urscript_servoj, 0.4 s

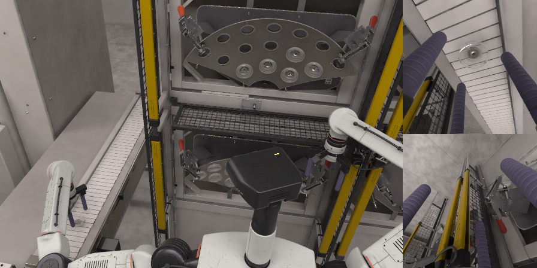R joints 161 46 44 108 -9 -111 79, 486 -240 363, 0 0 -100, 0 100 0, 116. L joints 141 110 56 89 -58 -132 23, 373 747 77, 0 0 -100, 12 99 0, 93. Torso joints 766. Camera -524 74 1236, 80 12 -59, 16 -99 2
servoj([2.8114, 0.7966, 0.7663, 1.8819, -0.1627, -1.9402, 1.3784]) # right
rq_move(0) # right
servoj([2.4565, 1.9239, 0.9842, 1.5553, -1.0149, -2.2987, 0.3985]) # left
rq_move(51) # left
set_torso([0.766])

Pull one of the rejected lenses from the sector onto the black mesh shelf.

servoj([2.8103, 0.7956, 0.7666, 1.8807, -0.1627, -1.9398, 1.3778]) # right
servoj([2.4726, 1.9068, 0.9329, 1.5311, -1.0456, -2.2398, 0.3636]) # left
rq_move(59) # left
